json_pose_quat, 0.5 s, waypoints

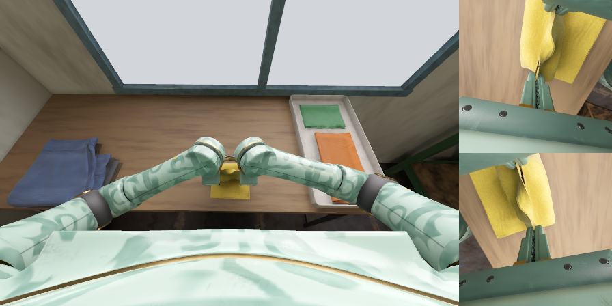R 357 -52 868, 27 2 -96, 96 0 27, 3. L 358 50 866, 27 -2 -96, -96 0 -27, 2. Base. Head 0 60. Camera 116 0 1408, 50 0 -87, 0 -100 0
{"right": {"position": [0.357, -0.052, 0.868], "rotation": [0.089, 0.699, 0.702, 0.105], "gripper": 0.003}, "left": {"position": [0.358, 0.050, 0.866], "rotation": [0.089, -0.700, 0.701, -0.104], "gripper": 0.002}, "base": [0.000, 0.000, 0.000], "head": [0.001, 1.048]}

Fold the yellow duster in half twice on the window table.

{"right": {"position": [0.403, -0.051, 0.893], "rotation": [0.040, 0.704, 0.707, 0.054], "gripper": 0.005}, "left": {"position": [0.403, 0.051, 0.888], "rotation": [0.041, -0.705, 0.706, -0.055], "gripper": 0.005}}
